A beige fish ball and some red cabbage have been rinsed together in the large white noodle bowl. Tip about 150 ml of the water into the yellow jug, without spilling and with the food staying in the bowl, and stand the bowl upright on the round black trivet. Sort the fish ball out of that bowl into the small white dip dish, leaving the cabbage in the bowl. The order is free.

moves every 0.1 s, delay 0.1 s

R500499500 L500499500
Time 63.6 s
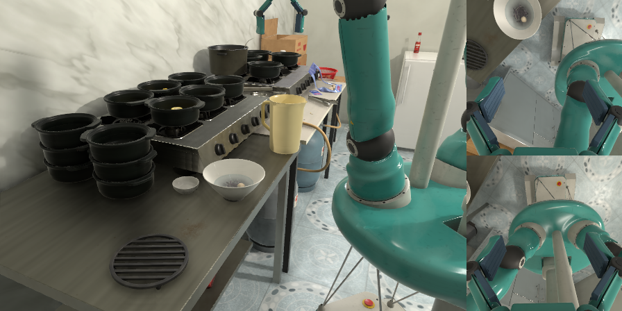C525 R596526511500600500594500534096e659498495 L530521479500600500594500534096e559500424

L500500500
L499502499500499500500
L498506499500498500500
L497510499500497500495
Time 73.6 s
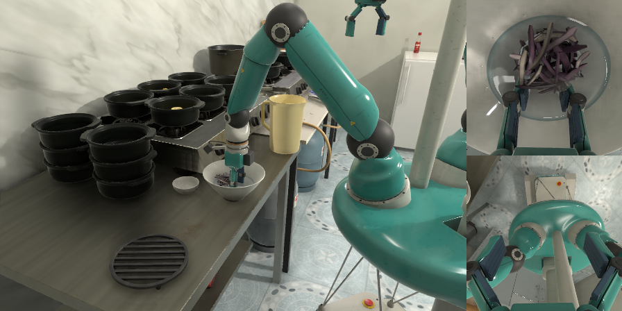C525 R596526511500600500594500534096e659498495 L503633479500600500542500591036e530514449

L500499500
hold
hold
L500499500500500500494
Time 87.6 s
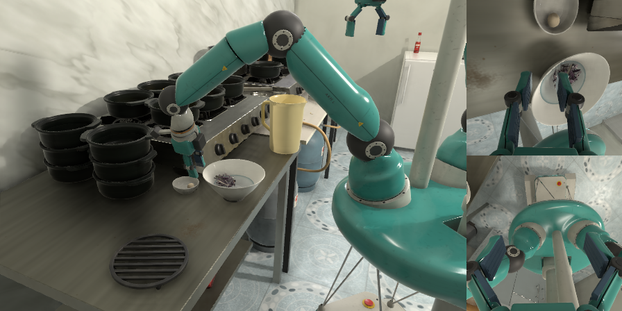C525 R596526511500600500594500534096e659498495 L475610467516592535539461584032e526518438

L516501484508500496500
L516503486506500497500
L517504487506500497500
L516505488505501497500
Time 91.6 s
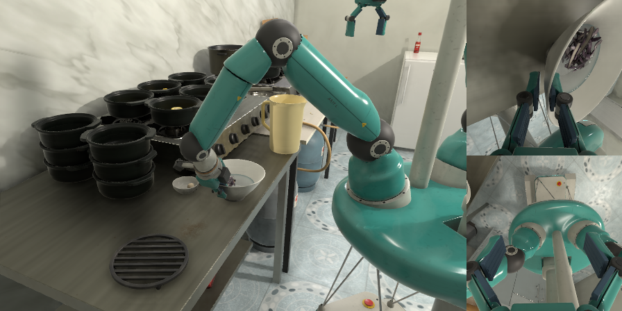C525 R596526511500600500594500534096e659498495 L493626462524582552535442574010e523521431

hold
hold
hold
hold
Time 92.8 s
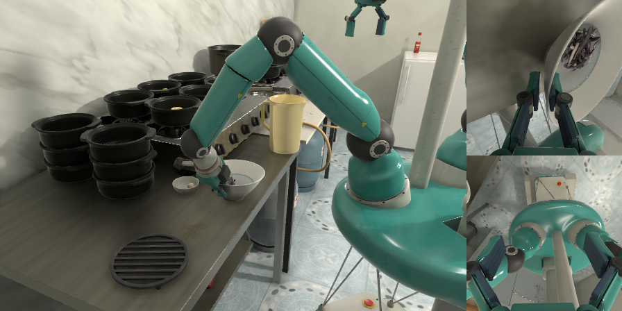C525 R596526511500600500594500534096e659498495 L492625462524583551535444575010e524520432

L500489500
L500489499
L500488498
L501488499503500499500
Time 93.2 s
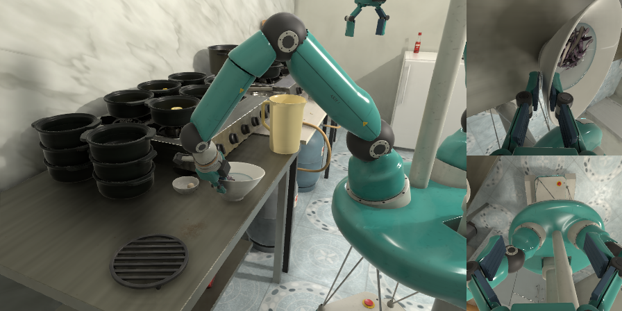C525 R596526511500600500594500534096e659498495 L492621462524583551535444575011e526518432

L501489500
L501490500
L500490500
L500492501
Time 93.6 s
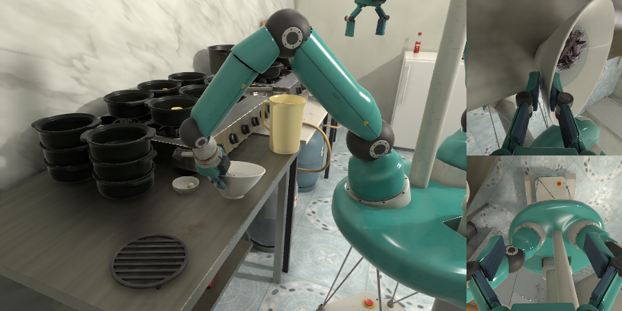C525 R596526511500600500594500534096e659498495 L492618462524583551535444575012e528517432

L500493501
hold
L501495499
L501496499
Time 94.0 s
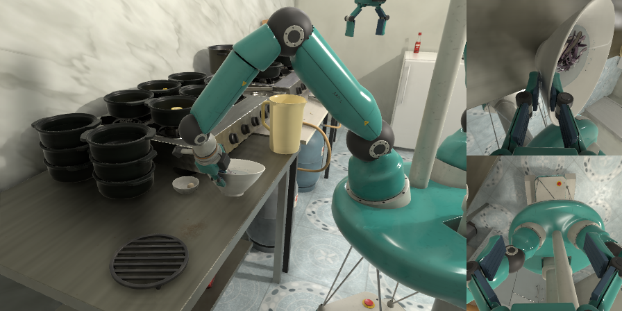C525 R596526511500600500594500534096e659498495 L492616463524583551535443575012e528516432

hold
hold
hold
hold
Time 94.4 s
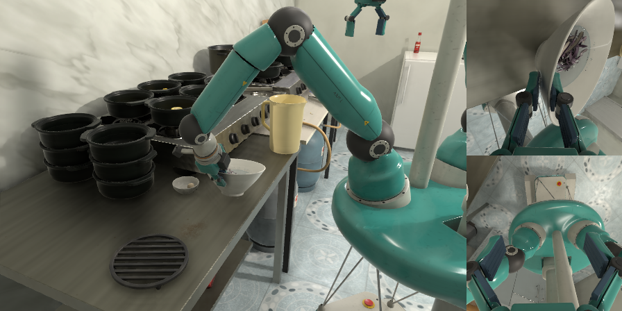C525 R596526511500600500594500534096e659498495 L492616462524582551535443575012e529516432

hold
hold
hold
hold
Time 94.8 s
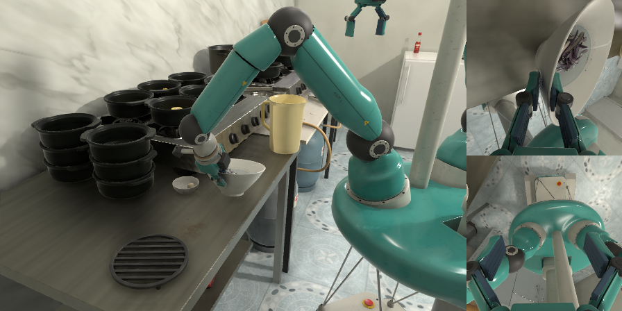C525 R596526511500600500594500534096e659498495 L492616462524582551535443575012e529516432

hold
hold
hold
hold
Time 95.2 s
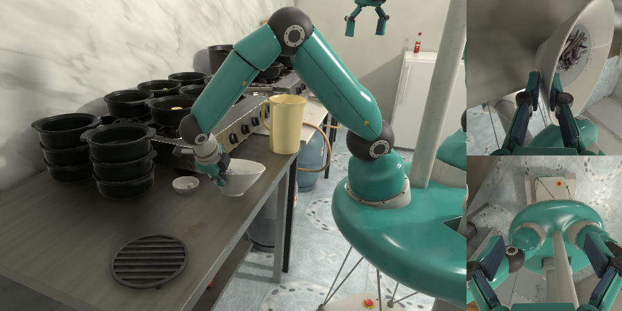C525 R596526511500600500594500534096e659498495 L492616462524582551535443575012e529516432

hold
hold
hold
hold
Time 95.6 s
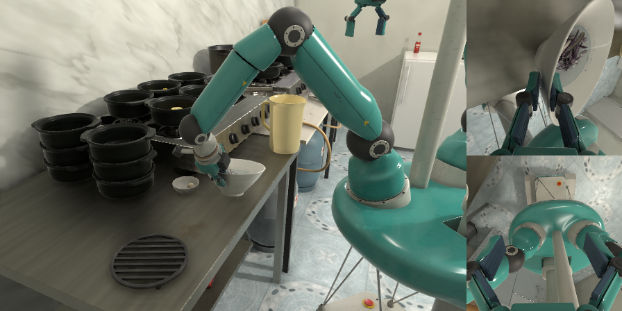C525 R596526511500600500594500534096e659498495 L492616462524582551535443575012e529516432

hold
hold
hold
hold
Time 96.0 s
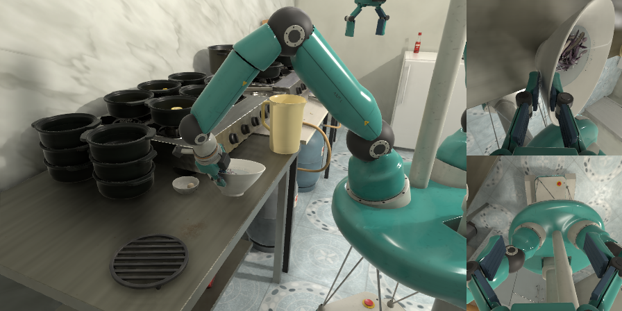C525 R596526511500600500594500534096e659498495 L492616462524582551535443575012e529516432

hold
hold
hold
hold
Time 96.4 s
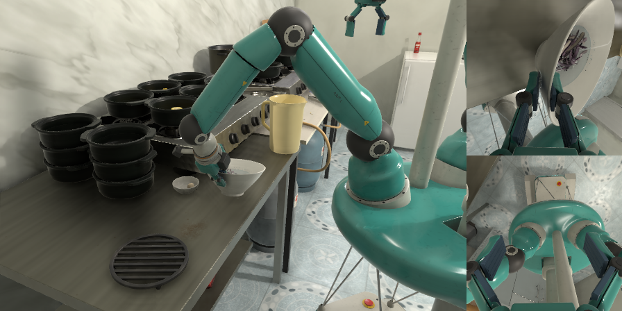C525 R596526511500600500594500534096e659498495 L492616462524582551535443575012e529516432

hold
hold
hold
hold
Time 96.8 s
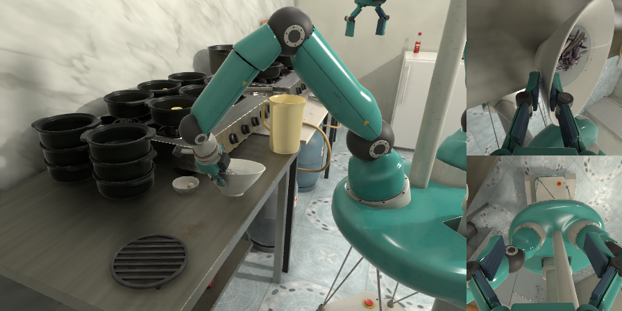C525 R596526511500600500594500534096e659498495 L492616462524582551535443575012e529516432

hold
hold
hold
hold
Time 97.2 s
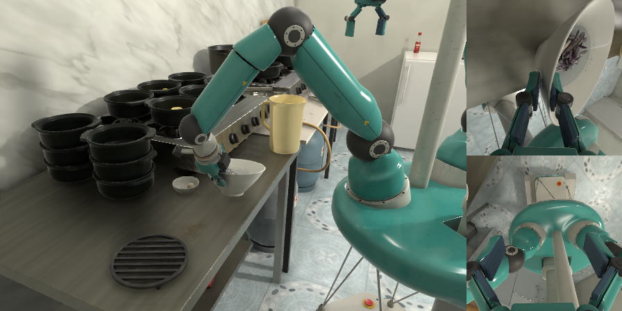C525 R596526511500600500594500534096e659498495 L492616462524582551535443575012e529516432

hold
hold
hold
hold
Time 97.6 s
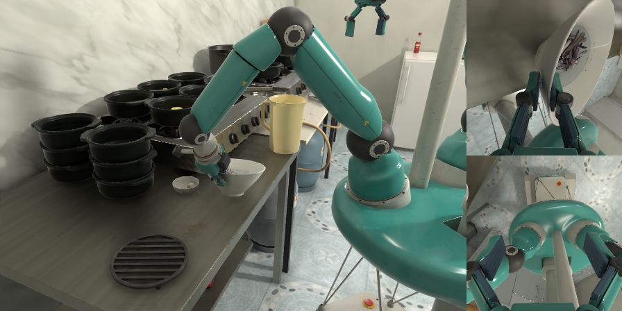C525 R596526511500600500594500534096e659498495 L492616462524582551535443575012e529516432

hold
hold
hold
hold
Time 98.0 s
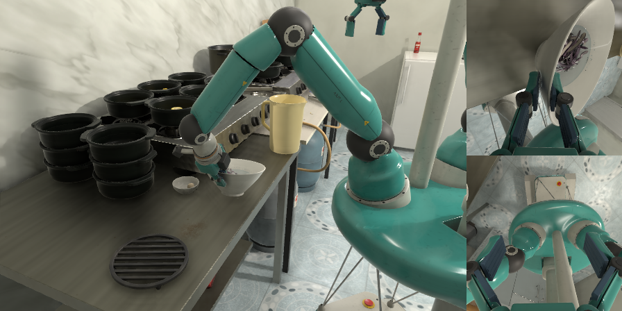C525 R596526511500600500594500534096e659498495 L492616462524582551535443575012e529516432

hold
hold
hold
hold
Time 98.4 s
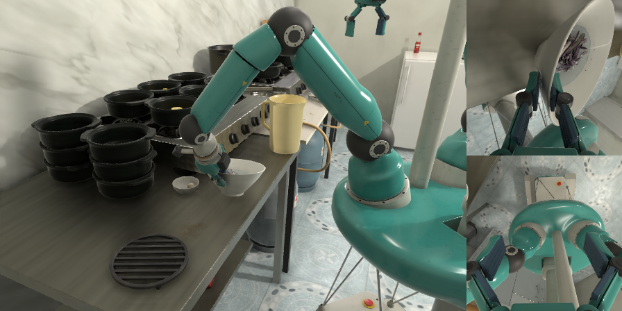C525 R596526511500600500594500534096e659498495 L492616462524582551535443575012e529516432

hold
hold
hold
hold
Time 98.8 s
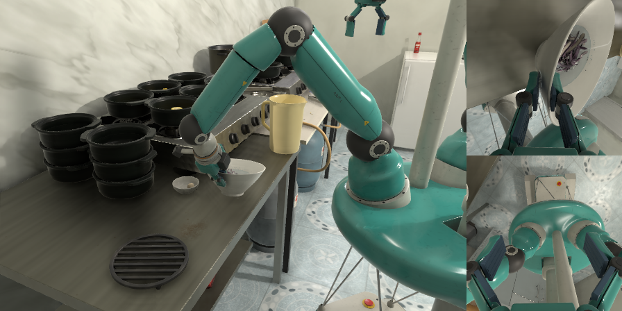C525 R596526511500600500594500534096e659498495 L492616462524582551535443575012e529516432

hold
hold
hold
hold
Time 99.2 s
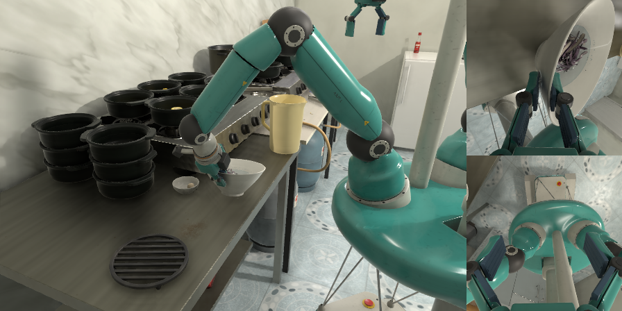C525 R596526511500600500594500534096e659498495 L492616462524582551535443575012e529516432

hold
hold
hold
hold
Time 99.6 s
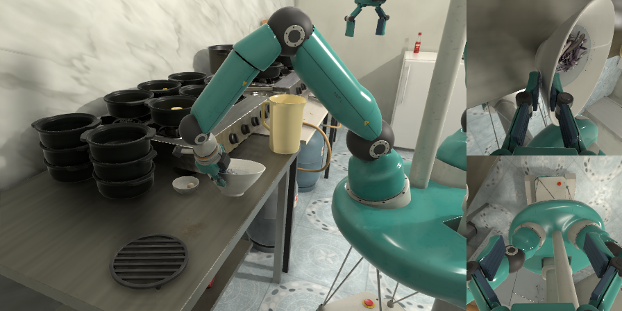C525 R596526511500600500594500534096e659498495 L492616462524582551535443575012e529516432

hold
hold
hold
hold
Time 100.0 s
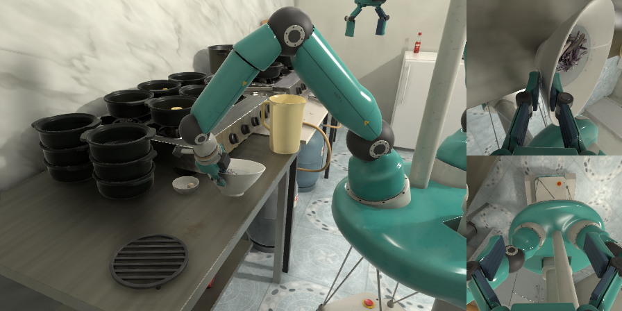C525 R596526511500600500594500534096e659498495 L492616462524582551535443575012e529516432

hold
hold
hold
hold
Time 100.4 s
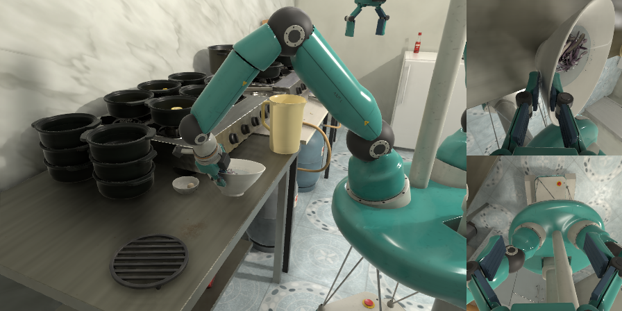C525 R596526511500600500594500534096e659498495 L492616462524582551535443575012e529516432

hold
hold
hold
L500496500503500499500
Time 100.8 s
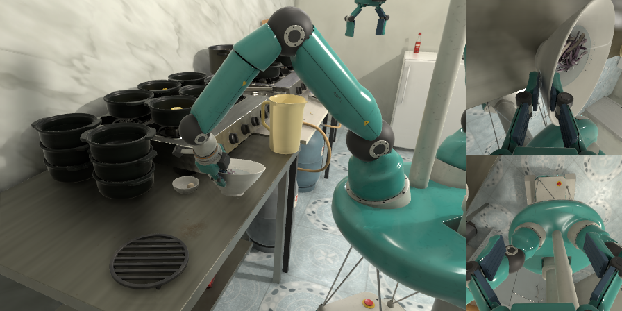C525 R596526511500600500594500534096e659498495 L492616462524582551535443575012e529516432

hold
L501495499
L501493498503500499500
L501492499504500498500
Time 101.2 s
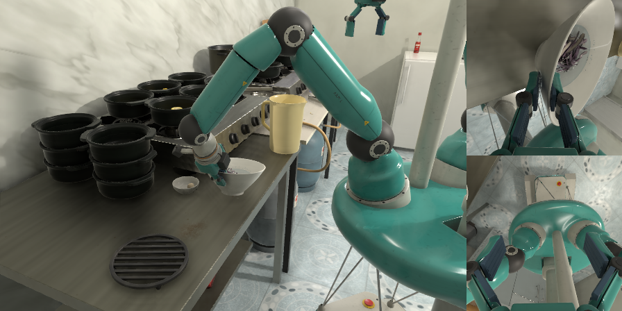C525 R596526511500600500594500534096e659498495 L492615462524582552535442574012e529516432

L500491499504500498500
L500490500504499499500
L501489500505499499500
L502488500505500499500
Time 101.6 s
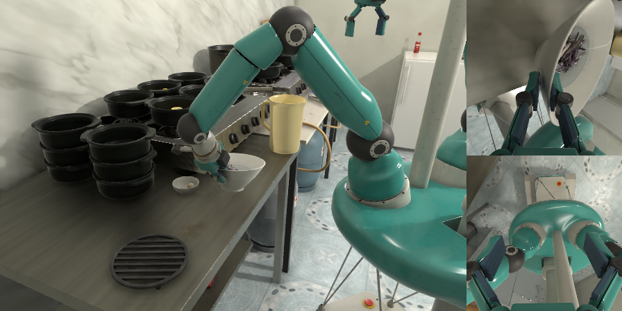C525 R596526511500600500594500534096e659498495 L492613463524579556534439572012e529515431

L500487500505501499500
L501485501506500499500
L501485501506500499500
L502484501505500499500
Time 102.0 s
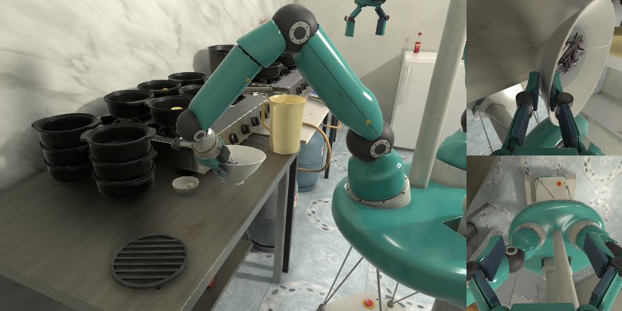C525 R596526511500600500594500534096e659498495 L493608463525576560534435568012e530515431

L502483501505500498500
L502482501
L502481501504500499500
L503479503504500499500
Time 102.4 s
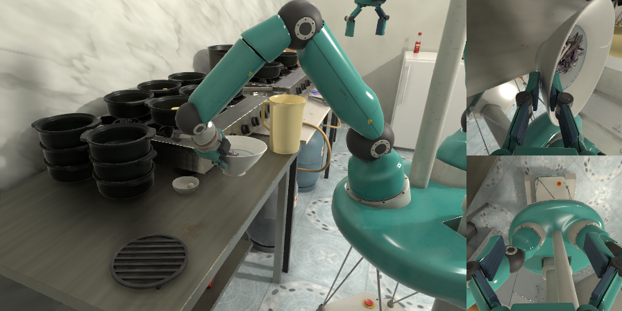C525 R596526511500600500594500534096e659498495 L493602463526573563533432566012e533513431

L504477505
L505475507503500499500
L506474507
L507474509503500498500
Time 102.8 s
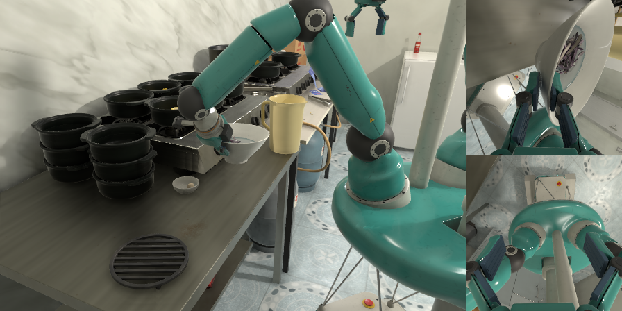C525 R596526511500600500594500534096e659498495 L495592466526572565533431564012e538509432

L507475511503500498500
L507476512
L508477513503500499500
L509480513
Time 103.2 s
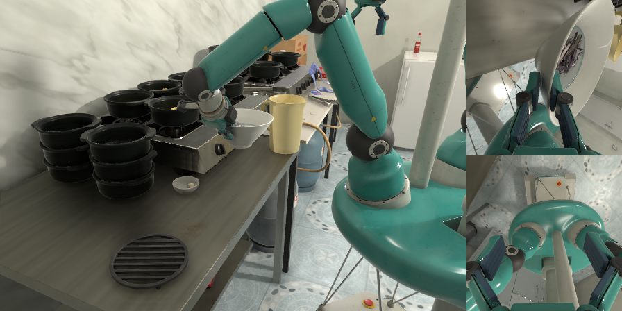C525 R596526511500600500594500534096e659498495 L498583471527571565532430563012e544505433

L510482513
L511483515
L512484517
L513485519
